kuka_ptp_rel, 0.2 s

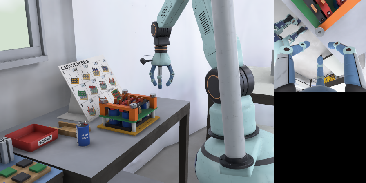R joints 36 10 113 6 51 32, 331 -242 173, 0 0 -100, 31 -95 0, 54, tips 0 -41 146, 28 16 147, -28 16 147. Torso joints 270. Base. Camera -218 948 493, 48 -84 -26, -87 -49 -2

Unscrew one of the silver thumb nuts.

PTP_REL {A1 -0.89, A2 0.26, A3 0.02, A4 -0.06, A5 -0.36, A6 25.06}
GRIP(43.5)
SET_thumb({thumb_x 0.0, thumb_y 7.9, thumb_z 0.0})
SET_index({index_x -3.9, index_y -2.0, index_z 0.0})
SET_middle({middle_x 3.9, middle_y -2.0, middle_z 0.0})
